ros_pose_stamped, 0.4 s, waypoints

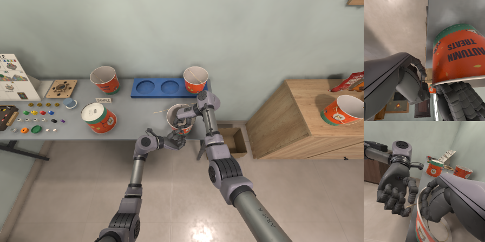R 544 12 914, -35 25 -90, 18 96 20, 0, tips 15 41 108, 21 50 110, 5 45 62, -12 43 56, -28 40 51. L 513 -17 920, 54 -83 15, 26 34 90, 5, tips 15 -32 109, 22 -60 110, 5 -43 75, -11 -40 66, -27 -37 59. Base. Head 0 62. Camera 224 0 1596, 47 0 -88, 0 -100 0
right_pose: {position: {x: 0.5438, y: 0.0123, z: 0.9137}, orientation: {x: -0.070, y: -0.972, z: -0.115, w: 0.190}}
right_gripper: {position: 0.0000}
right_thumb: {thumb_x: 0.0154, thumb_y: 0.0410, thumb_z: 0.1084}
right_index: {index_x: 0.0211, index_y: 0.0498, index_z: 0.1096}
right_middle: {middle_x: 0.0050, middle_y: 0.0450, middle_z: 0.0625}
right_ring: {ring_x: -0.0118, ring_y: 0.0430, ring_z: 0.0556}
right_little: {little_x: -0.0277, little_y: 0.0400, little_z: 0.0507}
left_pose: {position: {x: 0.5132, y: -0.0169, z: 0.9196}, orientation: {x: 0.571, y: 0.313, z: 0.061, w: 0.757}}
left_gripper: {position: 0.0050}
left_thumb: {thumb_x: 0.0153, thumb_y: -0.0319, thumb_z: 0.1086}
left_index: {index_x: 0.0221, index_y: -0.0603, index_z: 0.1099}
left_middle: {middle_x: 0.0050, middle_y: -0.0435, middle_z: 0.0746}
left_ring: {ring_x: -0.0113, ring_y: -0.0401, ring_z: 0.0661}
left_little: {little_x: -0.0270, little_y: -0.0374, little_z: 0.0594}
base: {forward: 0.0000, left: 0.0000, turn_left: 0.000}
head: {pan: 0.001, tilt: 1.083}

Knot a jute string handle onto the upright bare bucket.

right_pose: {position: {x: 0.5438, y: 0.0126, z: 0.9137}, orientation: {x: -0.070, y: -0.972, z: -0.115, w: 0.190}}
right_thumb: {thumb_x: 0.0164, thumb_y: 0.0477, thumb_z: 0.1051}
right_index: {index_x: 0.0201, index_y: 0.0431, index_z: 0.1052}
right_middle: {middle_x: 0.0050, middle_y: 0.0448, middle_z: 0.0631}
right_ring: {ring_x: -0.0117, ring_y: 0.0429, ring_z: 0.0558}
right_little: {little_x: -0.0274, little_y: 0.0397, little_z: 0.0508}
left_pose: {position: {x: 0.5153, y: -0.0199, z: 0.9201}, orientation: {x: 0.572, y: 0.313, z: 0.061, w: 0.756}}
left_gripper: {position: 0.0049}
left_thumb: {thumb_x: 0.0155, thumb_y: -0.0318, thumb_z: 0.1087}
left_middle: {middle_x: 0.0050, middle_y: -0.0435, middle_z: 0.0747}
left_ring: {ring_x: -0.0113, ring_y: -0.0402, ring_z: 0.0664}
left_little: {little_x: -0.0269, little_y: -0.0381, little_z: 0.0595}
base: {forward: 0.0000, left: 0.0002, turn_left: 0.000}
